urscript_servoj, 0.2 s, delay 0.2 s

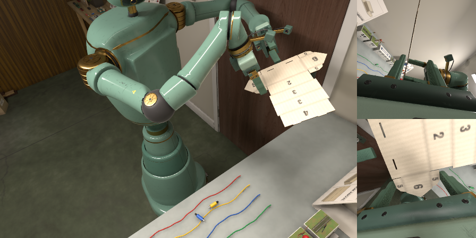R joints 90 14 -61 90 110 -121 77, 526 -5 1260, 38 24 -90, 55 -84 0, 103. L joints 85 58 -83 112 -29 5 1, 537 105 1298, 55 -84 0, -31 -20 93, 50. Torso joints 436. Base. Camera 726 -659 1737, -48 56 -68, 83 55 -13
servoj([1.5652, 0.2426, -1.0609, 1.5705, 1.9184, -2.1034, 1.3409]) # right
rq_move(16) # right
servoj([1.4781, 1.0178, -1.4436, 1.9539, -0.5112, 0.0796, 0.0232]) # left
rq_move(139) # left
set_torso([0.436])
set_base([0.000, 0.000, 0.0000])

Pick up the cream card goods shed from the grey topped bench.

rq_move(21) # right
servoj([1.4359, 0.9240, -1.4265, 1.8666, -0.5242, 0.0679, 0.0001]) # left
